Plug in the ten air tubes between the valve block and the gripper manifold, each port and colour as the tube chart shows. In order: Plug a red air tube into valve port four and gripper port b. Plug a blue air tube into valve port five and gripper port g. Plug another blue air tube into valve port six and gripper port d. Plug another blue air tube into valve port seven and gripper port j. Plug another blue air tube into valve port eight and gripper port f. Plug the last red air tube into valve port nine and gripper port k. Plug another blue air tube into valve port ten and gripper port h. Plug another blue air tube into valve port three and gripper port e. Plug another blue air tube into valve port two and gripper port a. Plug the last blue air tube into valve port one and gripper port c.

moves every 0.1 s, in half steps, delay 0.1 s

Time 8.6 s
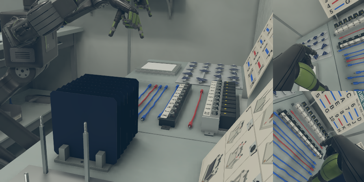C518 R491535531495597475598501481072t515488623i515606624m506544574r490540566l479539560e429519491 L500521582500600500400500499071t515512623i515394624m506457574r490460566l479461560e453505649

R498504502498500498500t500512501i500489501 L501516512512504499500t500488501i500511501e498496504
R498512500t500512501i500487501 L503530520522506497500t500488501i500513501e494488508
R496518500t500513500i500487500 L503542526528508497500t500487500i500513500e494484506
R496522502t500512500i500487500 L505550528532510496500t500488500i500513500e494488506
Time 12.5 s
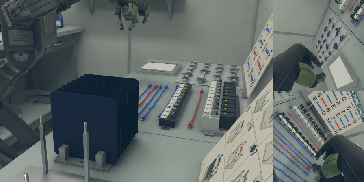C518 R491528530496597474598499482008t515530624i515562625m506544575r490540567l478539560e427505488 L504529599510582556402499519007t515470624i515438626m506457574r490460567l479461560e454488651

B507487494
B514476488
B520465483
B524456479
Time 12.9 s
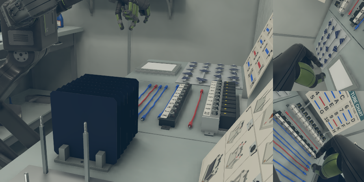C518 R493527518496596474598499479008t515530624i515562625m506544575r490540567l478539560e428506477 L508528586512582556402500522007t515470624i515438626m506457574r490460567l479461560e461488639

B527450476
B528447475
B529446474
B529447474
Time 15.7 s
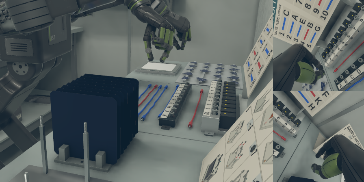C518 R519543458492597475595499468008t515530624i515563626m506544575r490540567l478539560e443511429 L545550532522591535406510534000t515461624i517448625m506457574r490460567l479461560e496502602

R553546519500496500500 L557566551480500497500t500495498i501506498m500500499r500500499l500500499
R553546521 L557564551480498497500t500496498i501506498m500500497r500500497l500500498
R553548519500496498500e540518530 L557564551478498497500t500496498i501506498l500500497
R551546520e536512530 L557562551478500497500m500500497r500500497
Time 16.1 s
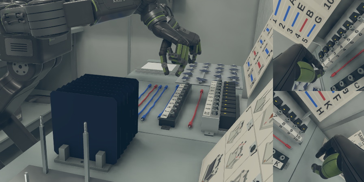C518 R531554462492597475595500469008t515530624i515563626m506544575r490540567l478539560e452515435 L558564542524595520406517531000t515460624i517449625m506457572r490460565l479461558e497513614

R547540518500496498500e534516530 L552558547482500497500m500500497r500500497l500500498
R535530514e523518523 L536546536486498497500r500499498l500499498
R520516509 L521524521490498496500m500500498r500499498
R508508504 L508510510t500496499
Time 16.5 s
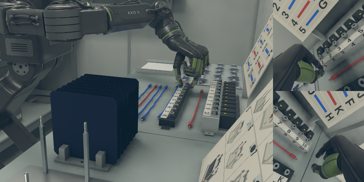C518 R540563465493597475596500472008t515530624i515563626m506544575r490540567l478539560e457518440 L568576550525596509407522528000t515460624i517449625m506457569r490459562l479460556e496521621

L502498504
hold
hold
hold
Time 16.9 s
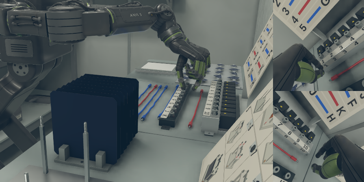C518 R541563465493597475596499472008t515530624i515563626m506544575r490540567l478539560e457518440 L569577551526596508407523527000t515460624i517449625m506457568r490459561l479460555e496522621

Li500504499
hold
R498496500 L498498498t500497499i501504499
hold
hold
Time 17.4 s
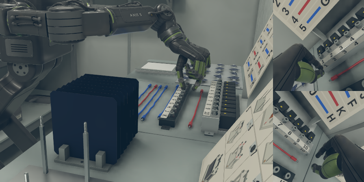C518 R541563465493597475596499472008t515530624i515563626m506544575r490540567l478539560e457518440 L569577550526596508407523527000t515460624i517449626m506457568r490459561l479460555e496522621

Lt500496498
hold
L496506498
L494522494e502510490
L493538488e503514482
R498498500 L495548484502502500500
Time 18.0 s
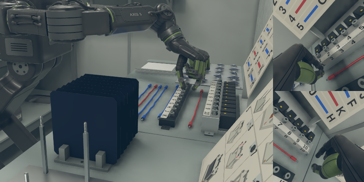C518 R541563465493597475596499472008t515530624i515563626m506544575r490540567l478539560e457517440 L568583548526596508407523528000t515461624i517449626m506457568r490459561l479460555e496523619

L493550488
L494536494t500496499
L496526500500500500500
L498520502
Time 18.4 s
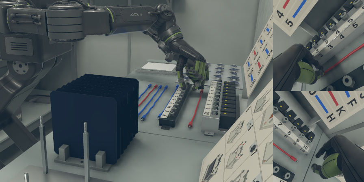C518 R541563465493597475596499472008t515530624i515563626m506544575r490540567l478539560e457517440 L567591547525596508407522529000t515461624i517449626m506457568r490459561l479460555e497528616

L500514508
L503508516502500502500
L505502526506498506500
L506498536512498509500t502482493i503517492
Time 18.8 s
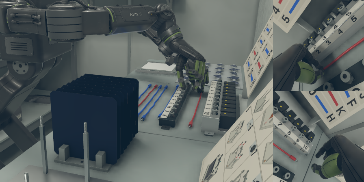C518 R541563465493597475596499472008t515530624i515563626m506544575r490540567l478539560e457517440 L568593551523597512406518529000t515461624i517450625m506457568r490459561l479460555e496529617

L506498544517498511500t504468484i506531482m500499499r499499499l500500499
L508498546519498511500t506461477i509537474m500499498r499499498l500499498
L508498544517498511500t506464480i508534478m500500497r500499497e504484494
L508500542517500513500t506472487i506527485m500500497l500499498e502484494
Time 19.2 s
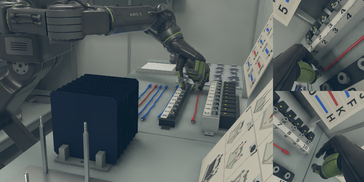C518 R541563465493597475596499472008t515530624i515563626m506544575r490540567l478539560e457518440 L570593561514596525405506529000t511457623i517452625m506456566r490458558l478459553e497526617

L506498540517500511500t507475489i505525487m500500497r500499497l500499498
L506498534512500509500t508472486i506529483l500499498
L505500524508500506500t508468483i507533480m500499498
Lt509464479i508536476
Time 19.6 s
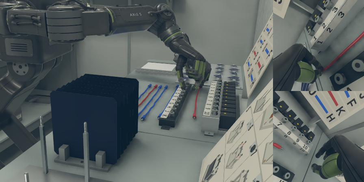C518 R541563465493597475596499472008t515530624i515563626m506544575r490540567l478539560e457518440 L571593567508594532404498530000t511457623i517451625m506456563r490457556l478458551e497524617

L498498504t509463478i508537475
hold
Lt511472484i506525481
Li504517486
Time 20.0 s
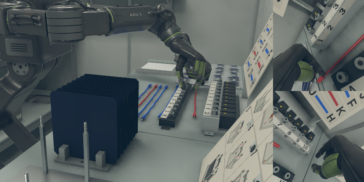C518 R541563465493597475596499472008t515530624i515563626m506544575r490540567l478539560e457518440 L571593567508594533404498529000t509443616i520469616m506454562r490457556l478458551e497524617

hold
hold
R498498506 Lt509486491i503509493m500502502r500500501l501501501
R501498514 Lt507505501i500490504m500501504r500501502l501502503
R505498526 L498492500t503524506i497474509m500504508r500501505l500502505
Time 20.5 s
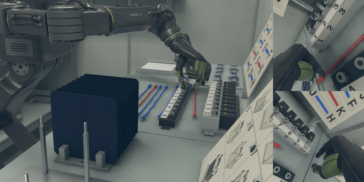C518 R542563467493597475596499472008t515530624i515563626m506544575r490540567l478539560e458518441 L571593567508594533404498529000t510444616i520466617m506454564r490458558l479459553e497524617

R510496534 L498486500502500500500t502529507i498470510m500502507r500502508l501502507
R510496538 L498480500510504496500i499471509m500500506l500501505
R508498538 L496476498520510491500t504515503i499483504m500500505r500501505l501501503
R508498538 L494472496529516487500t503504501i499495500r500500502l500500501
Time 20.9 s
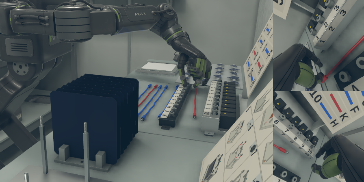C518 R544563474493597475596499472008t515530624i515563626m506544575r490540567l478539560e462518446 L571590567513591539405499533010t512471623i518436627m506456572r490460565l479461559e497522616

R508498538 L494472494535520482500
R508498538 L494470500539522480500i498500500e501474484
R510498538498498500500 L496466508539522480500t501499501i498501500
R508496532 L496470510533520484500i500501500
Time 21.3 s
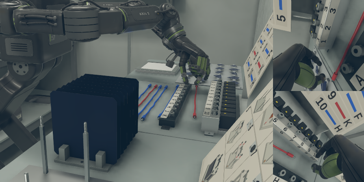C518 R546563482493597475596499472008t515530624i515563626m506544575r490540567l478539560e466518452 L572582568533574559412501547010t514471624i516435626m506457574r490460566l479461559e497517613

R503498524500500500500 L496478510525514489500i499501499
R503496514 L498484508516508491500t501499500
Li499500500
R498498502
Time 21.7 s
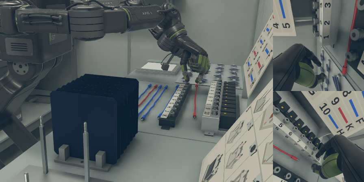C518 R547563485493596475596500472008t515530624i515563626m506544575r490540567l478539560e468518454 L572579570541564565416500554009t515470624i515436626m506457574r490460566l479461559e497515614

hold
hold
L492512502500498500500
L486534505500496500500t500499500
L480550505498494500500
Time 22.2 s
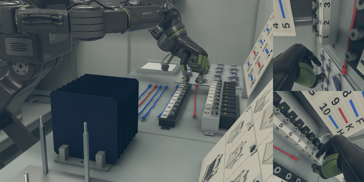C518 R547563486493597475596499472008t515530624i515563626m506544575r490540567l478539560e468518454 L571583570540564566415500552009t515470624i515436626m506457574r490460566l479461559e497517613

L480558507498492500500
L484550505500494500500e501530486
L492532502e501516486
L498516502
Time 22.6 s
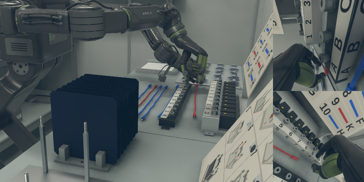C518 R547563486493597475596499472008t515530624i515563626m506544575r490540567l478539560e468518454 L568593571538564567413500549008t515469624i515436626m506457574r490460566l479461559e498523611

L498512500
R498496500
hold
hold
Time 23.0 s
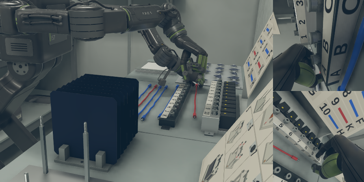C518 R547563485493597475596499472008t515530624i515563626m506544575r490540567l478539560e468518454 L568595571538564567413500549008t515469624i515436626m506457574r490460566l479461559e498524611

Lt500499500i500504500
Lt500496500i501506500
Li501507499
Lt500496500i501509499
L496502502t500496500i501509499
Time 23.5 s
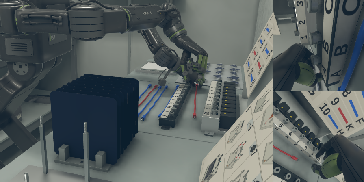C518 R547563485493597475596499472008t515530624i515563626m506544575r490540567l478539560e468518454 L568595571538564567413500549002t515466624i515440626m506457574r490460566l479461559e498524611

Lt500496500i501507499
Lt501494498i502509496r500500499
Lt501486495i503517493m500500497r500500497l500500498
Lt503479491i505525489l501500497
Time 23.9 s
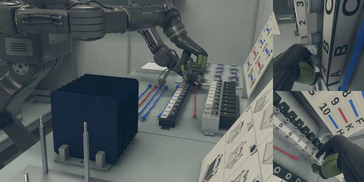C518 R547563485493597475596499472008t515530624i515563626m506544575r490540567l478539560e468518454 L568595571538564567413500549000t515465624i516443626m506457573r490460565l479461559e498524611

Lt502479491i504523490m500500497r500500497
Lt503479491i505524489m500500497r500500497l501499497
Lm500500497r500500497
Lm500500497r500500497l500500498
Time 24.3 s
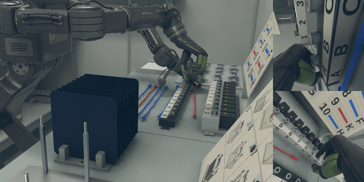C518 R547563485493597475596499472008t515530624i515563626m506544575r490540567l478539560e468518454 L568595571538564567413500549000t515463624i516443626m506456569r490460561l479460555e498524611

Lm500500497r500500497l500500498
R498500502 L496498502
R500504506 L496492502m500500497r500499498l500499498
R505512512498498500500 L496470500496496502500t502480492i504523490m500500497l500499498
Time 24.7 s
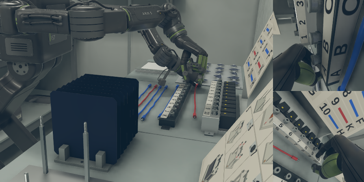C518 R547564486493597475596499472008t515530624i515563626m506544575r490540567l478539560e468519455 L568595571538564567413500549000t515464624i516444626m506456566r490460558l479460553e498524611

R507516516498496500500 L496442498492490504500t502486495i503516494m500500497r500499498
R507520518498496500500 L496418496488486505500t501491497i501511496m500499498l500499499
R507522518498498500500 L494402492486482505500i501511496r499499499e498450502
R509524520498498500500 L493392488482478507500m500499499e498446494
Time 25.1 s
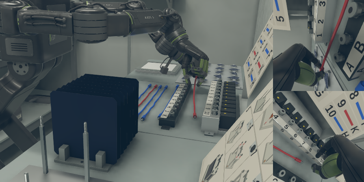C518 R550568490493596473597500475008t515530624i515563626m506544575r490540567l478539560e470521458 L567579570529571565408501540000t515465624i516444626m506455563r490459556l478459551e497515613

R509522518498496500500 L493390486482476507500t502488497i502512496r499498499e496448490
R509522518498496500500 L493392488482476507500t502487496i502513495e495456488
R509520516498498500500 L493396488482478507500t502489497i501511497e495458484
R505518516498498500500 L494416492486482505500e495468486
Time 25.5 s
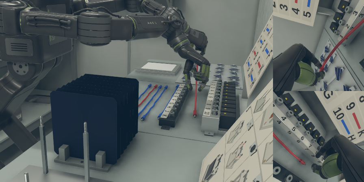C518 R552574493493596471597500477008t515530624i515563626m506544575r490540567l478539560e472523463 L565557567514580558403500524000t515465624i516444626m506455563r490457556l478458551e496505612

R502510510 L496440494490488502500e497478486
R500504506500498500500 L498468496494494502500i502511496
hold
hold
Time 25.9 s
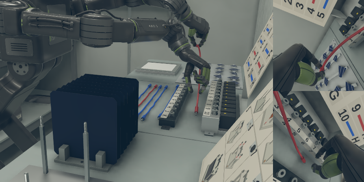C518 R553576495493595471598500478008t515530624i515563626m506544575r490540567l478539560e473524464 L565549566510583554402500518001t515465624i516444626m506455563r490457556l478458551e496501610

hold
hold
hold
R498496498
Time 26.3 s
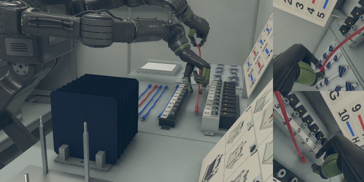C518 R553576495494595471598500478008t515530624i515563626m506544575r490540567l478539560e473524464 L565549566510583555402500518001t515465624i516444626m506455563r490457556l478458551e496501610

hold
hold
R498498500
hold
R498502500498504494500
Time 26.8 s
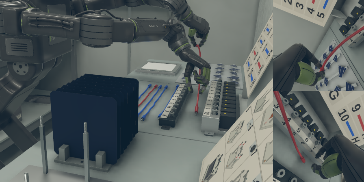C518 R553575494494595471598500478008t515530624i515563626m506544575r490540567l478539560e472524464 L565549566510583555402500518001t515465624i516444626m506455563r490457556l478458551e496502610

R498506502495508486500
R496510502493512480500
R496514502493516474500e500510504
R498516502491518470500
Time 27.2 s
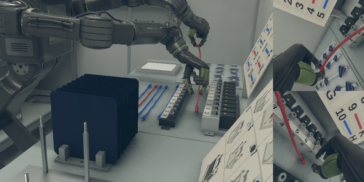C518 R553577494502595468595488471008t515530624i515563626m506544575r490540567l478539560e472526464 L565549566510583555402500518001t515465624i516444626m506455563r490457556l478458551e496501610

R498516502490520468500
R498522502491518470500
R498528502491516474500
R498536502493512480500 Lt503488496i501510496
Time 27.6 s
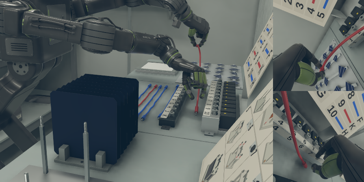C518 R554582495518590460585465460008t515530624i515563626m506544575r490540567l478539560e473532468 L565549566510583555402500518001t515465624i516444626m506455563r490457556l478458551e496501610

R498544502498506490500
R498538500
R498524498
R498512500 L496496500
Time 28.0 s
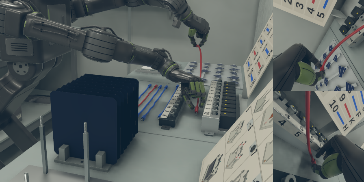C518 R554591495522588457581459457008t515530624i515563626m506544575r490540567l478539560e473537471 L565549566510583555402500518000t516465624i516444626m506455563r490457556l478458551e496502610

hold
hold
Rt501499501
Rt501501501i500497500
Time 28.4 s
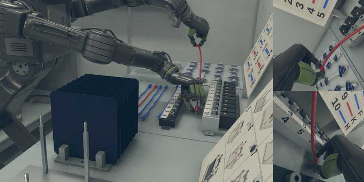C518 R554591495522588457581459457007t514531624i515563626m506544575r490540567l478539560e473537471 L565549566510583555402500518000t516465624i516444626m506455563r490457556l478458551e496501611

R498498498t501504500i500495500
Rt501505500i501494500
Rt501505500i501494500
Rt501501499i501497499
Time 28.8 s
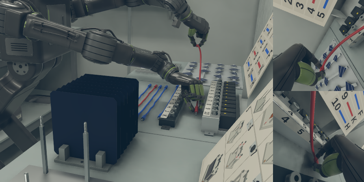C518 R554591495522588458581459457002t514534625i516559626m506544575r490540567l478539560e473537471 L565549566510583555402500518000t516465624i516444626m506455563r490457556l478458551e496501610

Rt501507498i501491497m500500498r500500498l501500498
Rt502514495i502486494m500500497r500500497l501500497
Rt502517494i503484493m500500497r500500497
Rm500500497r500500497l501500497
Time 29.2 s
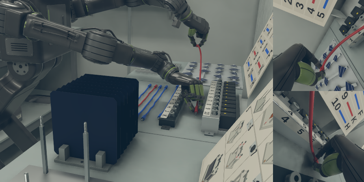C518 R554591495522588458581459457000t515535624i516556625m506544572r490540564l479539558e473537471 L565549566510583555402500518000t516465624i516444626m506455563r490457556l478458551e496501611

Rt502517494i503484494m500500497r500500497
Rm500500497r500500497l500500498
Rm500500497r500500497l500500498 Lt501489497i502510497
hold
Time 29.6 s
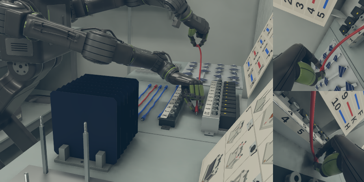C518 R554591495522588458581459457000t514536624i518557626m506544569r491540561l479539555e473537471 L565549566510583555402500518000t516465624i516444626m506455563r490457556l478458551e496501611

Rt504516495i501483493m500500497r500501497l500501498
hold
Rm500500497l500501498
Rm500500497r499501499
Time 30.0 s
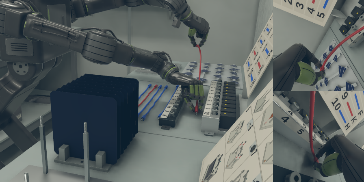C518 R554591495522588458581459457000t514536624i516556625m506544565r491541558l479540553e473537471 L565549566510583555402500518000t516465624i517443626m506455563r490457556l478458551e496501611

hold
R498490500 L494498500496500500500
R498478500m500501499r500501499l500501499e504484500 L488500501492498500500
R498460500 L480504501482498501500
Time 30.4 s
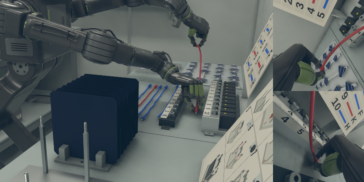C518 R554590495522588458581459457000t514536624i516556625m506544563r490541557l479541552e473536470 L564549566509584553402500518000t516465624i517443626m506455563r490457556l478458551e495502612

R498442500 L474506501474498503500
R494436502504500500500 L468506502468496504500
R488442509510496500500 L466508502466496504500
R479456515520492499500 L464508500464496504500
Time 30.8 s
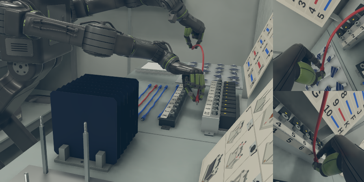C518 R553578496523589461581460457000t514536624i516556625m506545562r490542556l478541551e473530467 L558551566506594532401501515000t516465624i517443626m506455563r490457556l478458551e494504623

R471468521528490501500e484484459 L464508500464496504500e487514553
R465474526534488500500e482488457 L466510500466496504500
R465476530536488500500 L466510502466496504500
R465478528534488500500 L464510502466496504500
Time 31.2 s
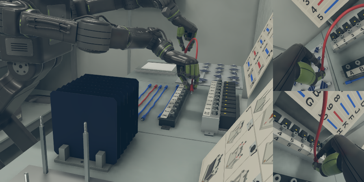C518 R548573501525595481584469456000t514536624i516556625m506545562r490542556l478541551e469528457 L551554565504599510401502512000t516465624i517443626m506455563r490457556l478458551e490508635

R465478528536488500500 L466510502464496504500
R465480528536486500500 L466512502464496504500
R465480528536486500500 L464512502466496504500t500489496
R465480528536488500500 L464512500466496504500
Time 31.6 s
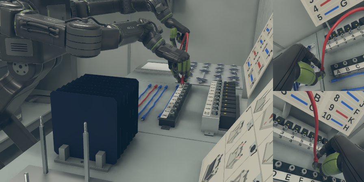C518 R540568509526596510589481458000t515536624i516556625m506545562r490542556l478541551e463530448 L544557564501599483400502508000t516465624i517443626m506455563r490457556l478458551e485515646

R465480528534488500500e474508469 L466512500466498504500
R465482528534486500500e472510469 L466512502466498502500t501489496
R467480528536486498500e470514469 L466512502464496502500
R467482528536488500500 L466514500466496504500
